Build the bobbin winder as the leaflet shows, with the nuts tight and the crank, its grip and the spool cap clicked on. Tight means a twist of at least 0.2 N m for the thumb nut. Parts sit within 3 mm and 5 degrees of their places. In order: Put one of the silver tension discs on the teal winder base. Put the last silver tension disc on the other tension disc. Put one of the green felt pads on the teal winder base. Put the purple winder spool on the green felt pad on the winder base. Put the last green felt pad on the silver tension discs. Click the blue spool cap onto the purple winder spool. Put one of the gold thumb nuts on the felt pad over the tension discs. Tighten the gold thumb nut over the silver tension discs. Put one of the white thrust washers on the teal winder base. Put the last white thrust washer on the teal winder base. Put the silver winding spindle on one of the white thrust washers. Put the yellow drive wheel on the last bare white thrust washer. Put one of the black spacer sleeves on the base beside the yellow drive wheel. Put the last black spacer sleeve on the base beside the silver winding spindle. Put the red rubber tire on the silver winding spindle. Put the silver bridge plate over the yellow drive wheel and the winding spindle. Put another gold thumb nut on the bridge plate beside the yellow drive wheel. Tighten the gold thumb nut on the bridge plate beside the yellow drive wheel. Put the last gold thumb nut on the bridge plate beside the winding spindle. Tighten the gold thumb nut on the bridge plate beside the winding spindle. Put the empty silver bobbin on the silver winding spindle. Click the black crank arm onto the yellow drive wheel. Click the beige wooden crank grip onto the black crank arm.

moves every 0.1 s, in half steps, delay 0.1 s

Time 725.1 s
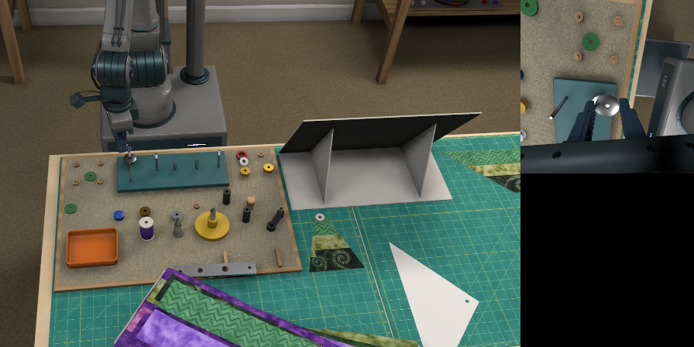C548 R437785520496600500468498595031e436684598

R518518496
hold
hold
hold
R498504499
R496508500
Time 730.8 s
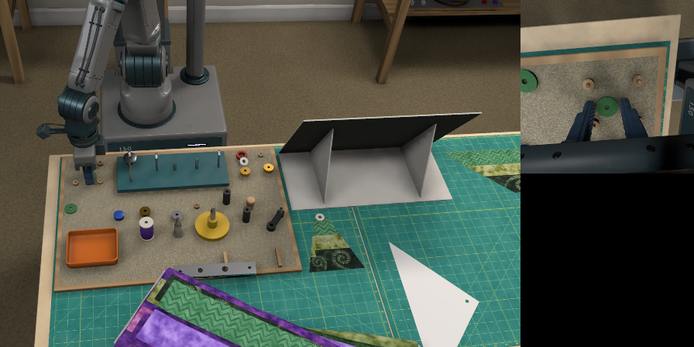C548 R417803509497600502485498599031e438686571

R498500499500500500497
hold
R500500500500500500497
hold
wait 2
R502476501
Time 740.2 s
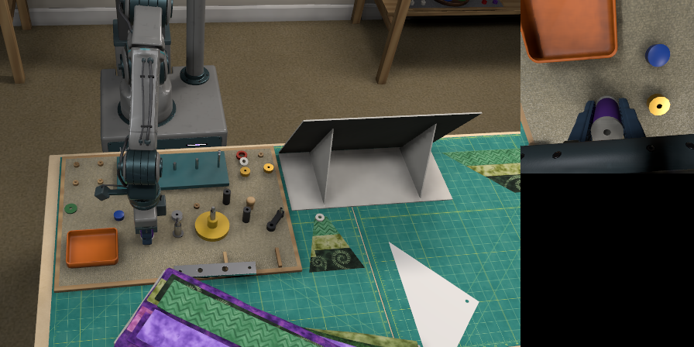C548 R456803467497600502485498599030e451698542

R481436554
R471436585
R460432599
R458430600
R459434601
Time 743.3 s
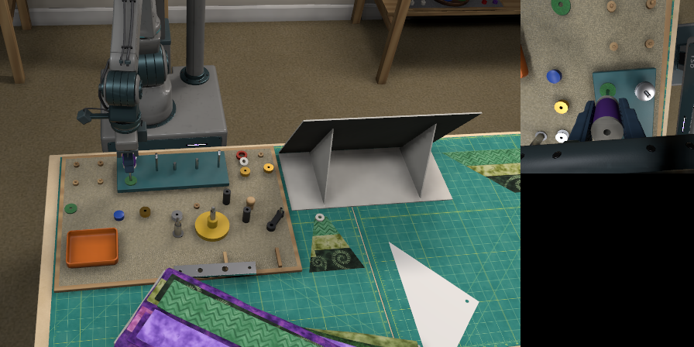C548 R442787504497600502485498599030e441684580

R501540498
R500540500
R500540500
R500528500
R500512500
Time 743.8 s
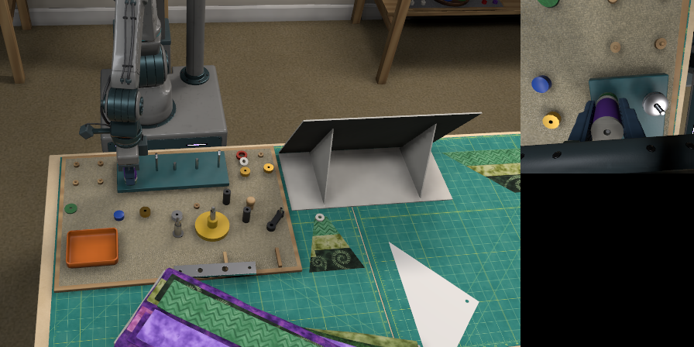C548 R442798504497600502485498599030e442685574

hold
R500502500500500500515
R500502500500500500509
hold
R501502498
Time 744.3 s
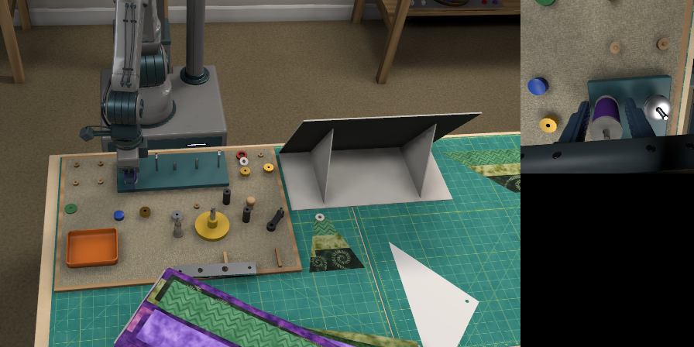C548 R442798504497600501485499599041e442685574

hold
hold
hold
R499474502
R499446502
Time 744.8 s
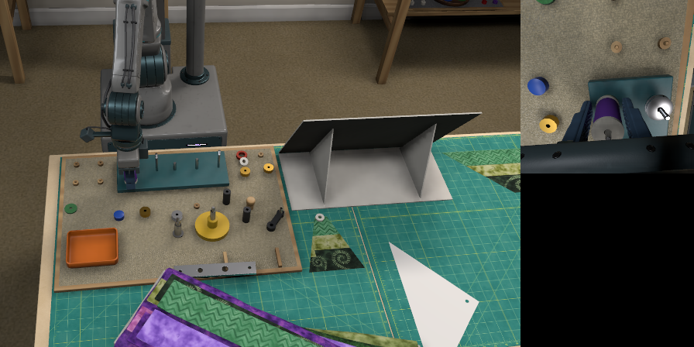C548 R442798504497600502485498599039e442685575

R497422501
R491416495
R464444475
R433482456500500500505
R413520442
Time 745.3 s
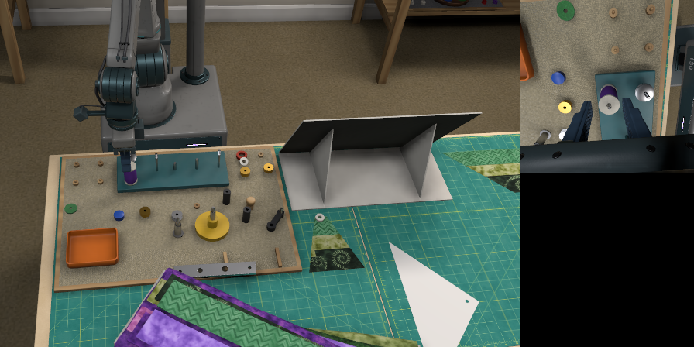C548 R437781501497600501485499599041e440684579

R404538442
R403548443
R409550446
R433542460
R459532475500500500503
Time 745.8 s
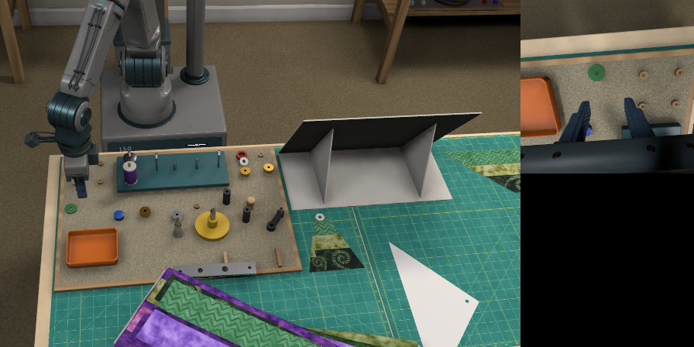C548 R414792486497600502485498599044e438690557

R482516487
R494506494499500502495
hold
hold
R500500500500500500505
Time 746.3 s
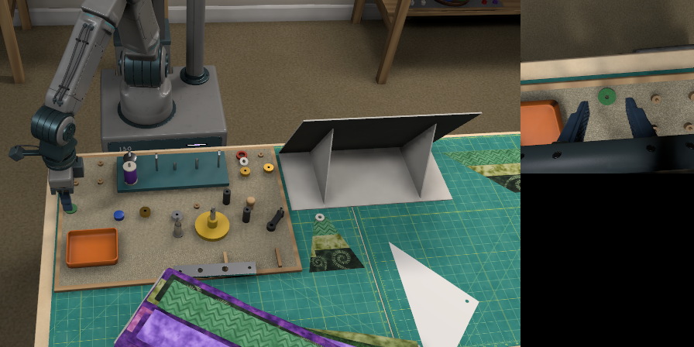C548 R410795484496600501485498599047e438691554

hold
hold
hold
hold
R499514502
R499530502
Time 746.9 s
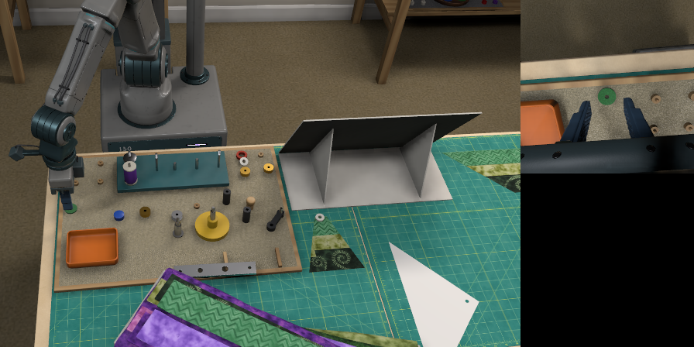C548 R410795484496600502485498599042e438691554

R500538500
R498536499500500500497
R498526499500500500496
R500514500498500499497
R503504499
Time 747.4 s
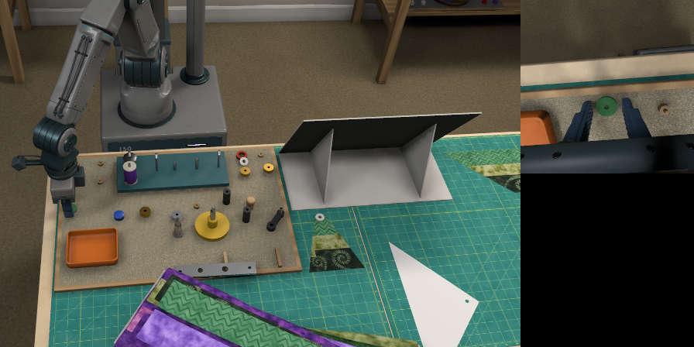C548 R410803484497600502485498599036e437693550

R502502501500500500500
hold
R500500500
hold
R500500500500500500497
hold
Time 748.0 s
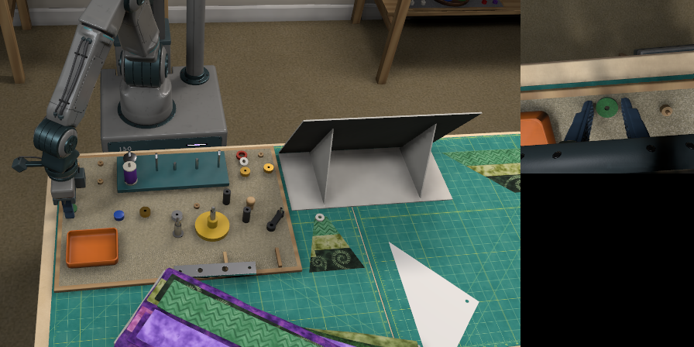C548 R410804484497600501485498599036e437693549

hold
R500500500500500500497
hold
R500500500500500500497
hold
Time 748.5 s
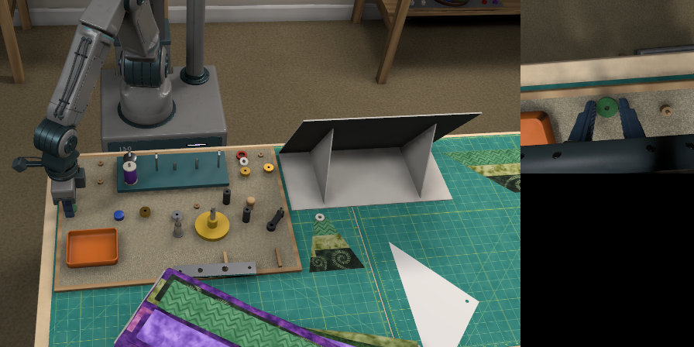C548 R410804484497600501485498599028e437693549

R500500500500500500497
hold
hold
R500500500500500500496
R500500500500500500508
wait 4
R505478503
R513456510
R532448536
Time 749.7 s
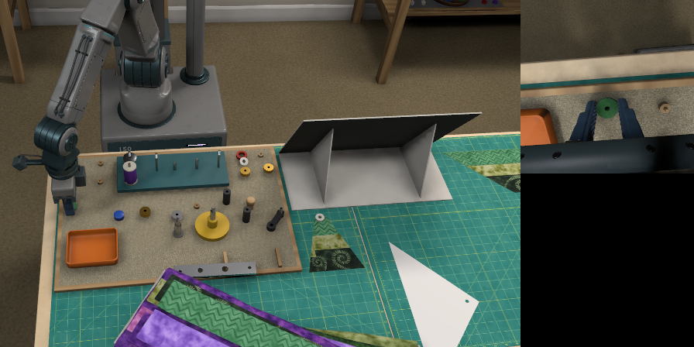C548 R411799484497600501485498599028e438692553

R553454564
R567454581
R571452586
R572450589
R574454590
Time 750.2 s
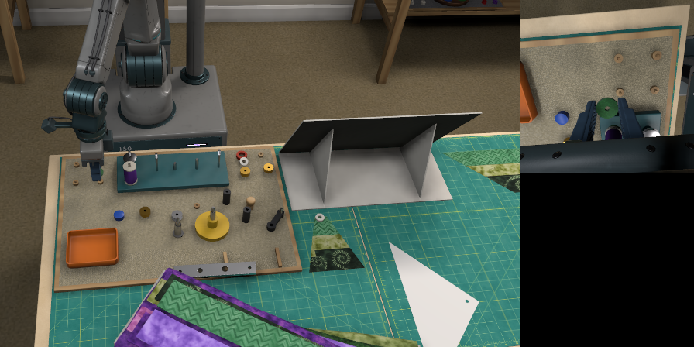C548 R426788502496600501485499599028e439685574

R568472584
R555496570
R534520542
R516534516
R505526503
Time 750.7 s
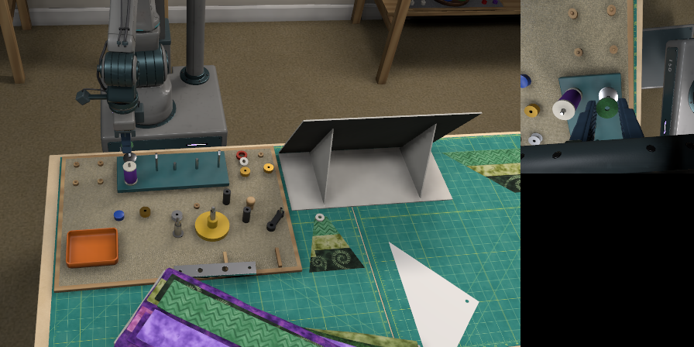C548 R439786519496600501485498599028e437684597

hold
hold
hold
hold
R501506498
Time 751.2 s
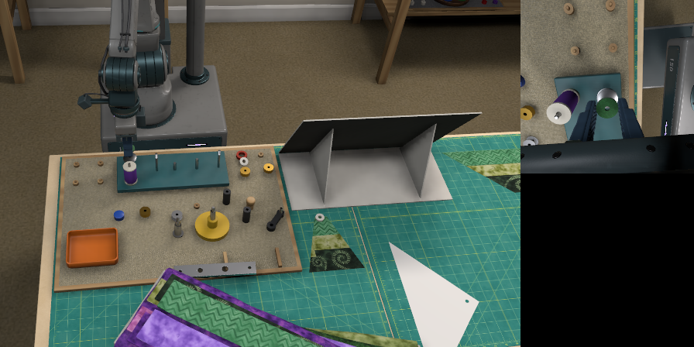C548 R440788519497600501485498599028e437684595

R501510498
R501510498
R500506500
R499504502
hold
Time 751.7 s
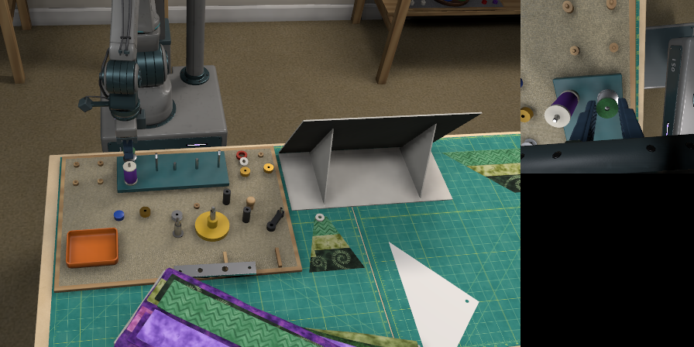C548 R440790519497600501485498599028e437684594

R500502500
R503502499
R503504499
hold
R501504498
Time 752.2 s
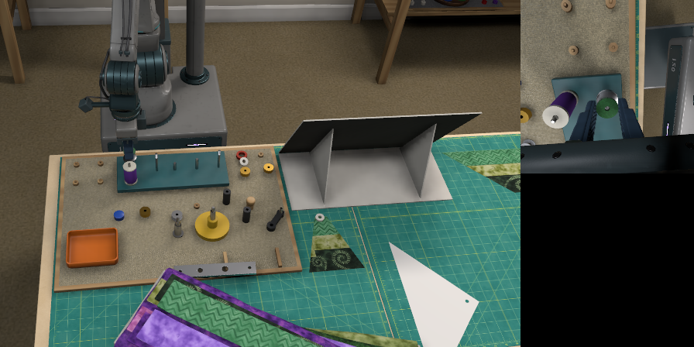C548 R440790519497600501485498599028e437684593

hold
hold
hold
hold
R500512500
R500520500
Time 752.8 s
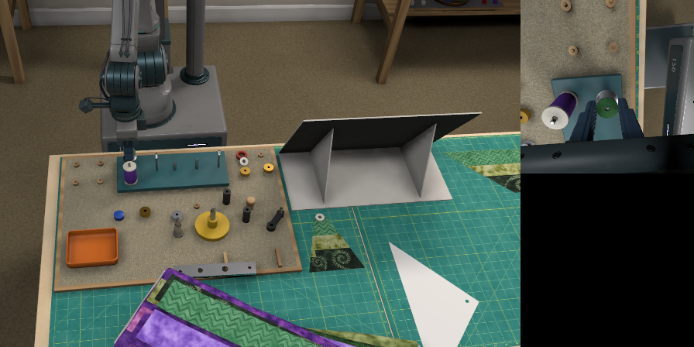C548 R440791519497600501485498599028e437684593

R500518500
R500508500
R500504500
R500502500500500500514
R500500500500500500509
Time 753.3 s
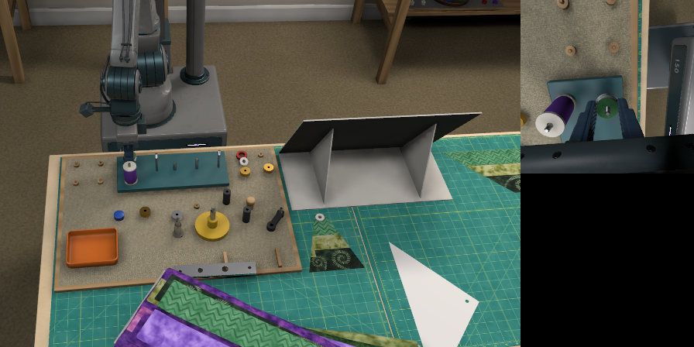C548 R440794519497600501485498599042e438684591

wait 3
R500500500
hold
hold
R500478500
R501454498
